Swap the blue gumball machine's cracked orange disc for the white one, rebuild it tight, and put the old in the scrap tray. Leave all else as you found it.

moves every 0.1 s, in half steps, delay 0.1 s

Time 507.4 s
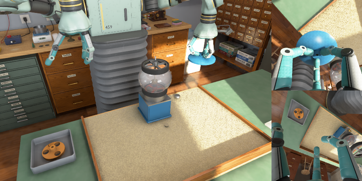C534 R454568400500600500593500537083t500399637i520512646m480511646e390523426 L572591456500600500529500404022t500520632i516491631m484491631e607530518

L425382475501464499500e456430443
L403408463501462499500e446438421
L388434453501462499500e439448408
L375462446500462500500
L369484443500462500500
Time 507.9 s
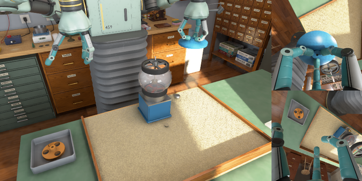C534 R454568400500600500593500537083t500399637i520512646m480511646e390523426 L556572449500600500552500414022t500520632i516491631m484491631e599518508

L367496443499464501500
L365502444499464501500
L368506447499466501500
L374510450500468500500
L396518459500472500500
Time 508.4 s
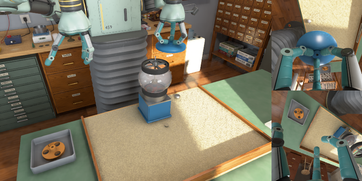C534 R454568400500600500593500537083t500399637i520512646m480511646e390523426 L531572438500600500571500429022t500520632i516491631m484491631e584515487

L420522469499480501500
L452524482499486501500
L476522493
L493518498
L500514503
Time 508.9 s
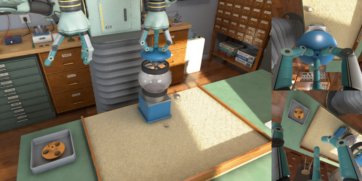C534 R454568400500600500593500537083t500399637i520512646m480511646e390523426 L518577432500600500579500438022t500520632i516491631m484491631e574517476

hold
hold
L500500503
hold
Li489505494m511508492
hold
